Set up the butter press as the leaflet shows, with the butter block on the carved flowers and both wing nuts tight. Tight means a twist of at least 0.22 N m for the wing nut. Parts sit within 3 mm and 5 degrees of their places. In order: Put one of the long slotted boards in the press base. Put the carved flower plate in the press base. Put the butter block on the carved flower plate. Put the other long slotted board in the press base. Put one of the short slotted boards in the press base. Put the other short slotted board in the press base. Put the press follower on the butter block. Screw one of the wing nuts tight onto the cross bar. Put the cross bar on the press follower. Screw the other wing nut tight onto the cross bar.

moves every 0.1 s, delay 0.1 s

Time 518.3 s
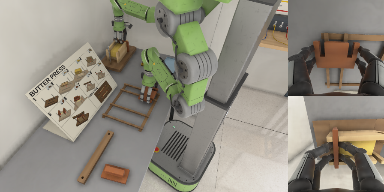C546 R460675548500600499464499407010t518487646i518512646m482512646r482487647e529612513 L506694442499600500461500408106t519562647i518440647m482439647r482561647e542635374

Rt500498499i500501499m500502499r500499499
Rt500496500i500506500m500506500r500496500
R501500500t500495500i500507500m500507500r500494499
Rt500497501i500508501m500508501r500495500
Ri500507501m500507501
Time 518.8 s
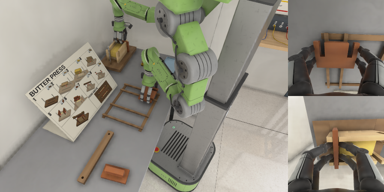C546 R460675548500600498464499407019t518482646i518517646m482517646r482483646e529612513 L506694442499600500461500408106t519562647i518440647m482439647r482561647e542635374

hold
hold
L501498500
R501499499m500502501 L502495500
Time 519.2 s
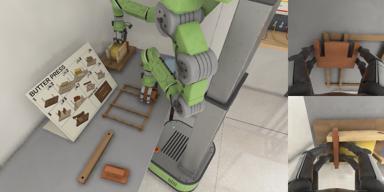C546 R460675548500600498464499407024t518482647i518521646m482521646r482481646e529612514 L506694442499600500461500408106t519562647i518440647m482439647r482561647e542635374

R501497499i500501501m500501501 L501491500
R501496500i500499500 L500488500
R501494500i500497500m500498500 L498484501500501500500
R501492500m500497500 L496482503500502500500
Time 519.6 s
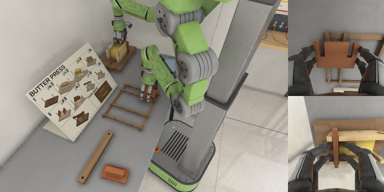C546 R460674548500600498464499407024t518481647i518521647m482522647r482481646e529612513 L506689442499600500460500408106t519562647i518440647m482439647r482561647e542634374

R501490500 L490482506500503500500
R501489500 L484485509500504500500
R501488499 L477488513500507500500
R501486500 L473491516500509500500
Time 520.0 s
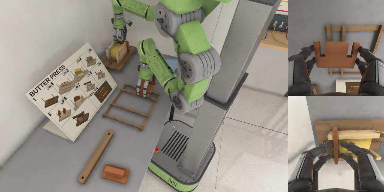C546 R460669548500600499464499407022t518481647i518519647m482519647r482481646e529610513 L499683446499600501454500411106t519562647i518440647m482439647r482561647e541635382

R501485500 L475494516502510500500
R501484500 L479496515503511499500e489509524
R501484499 L485497514505512498500e491508519
R501483498 L490498514507513498500
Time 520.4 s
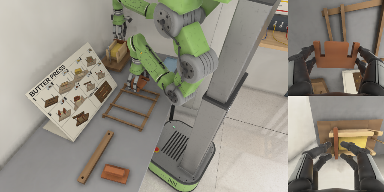C546 R460663548500600499464499407022t518481647i518519647m482519647r482481646e529608513 L490681454502600505441505420106t519562647i518440647m482439647r482561647e536638393

R502483498 L496499513508513497500
R503485496t500497500i500502500m500502500r500497501 L500500512509513497500
R505486494499500501500t500493500i500506500m500506500r500494501 L501500512510514497500
R506487490498501501500t500494500r500495500 L501499512510514498500
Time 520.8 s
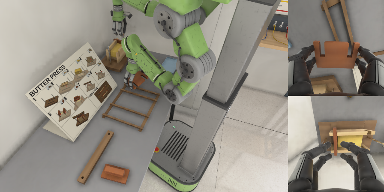C546 R461657546500600498464498407027t518478647i518521647m482521647r482478647e530606513 L489681460509598517426518435106t519562647i518440647m482439647r482561647e535640396

R508489488497502501500 L501498511510514498500
R509491486497502501500 L501497512510514498500
R511494484496502502500r500499500 L500498511511513498500
R512495481496502503500 L500497510511513499500
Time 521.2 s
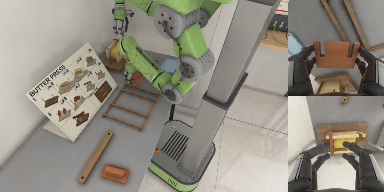C546 R464653541497600494462493408034t518475647i518525647m482525647r482475646e534608510 L489681465517594528416529455106t519562647i518440647m482439647r482561647e535641398

R514495479495502503500 L500496510511513499500
R515495478495503502500 L500495511512513500500
R515495478495503502500 L500494510512512500500t500483502m500528502r500470502
R514495477495503502500e516503491 L500494509512512500500
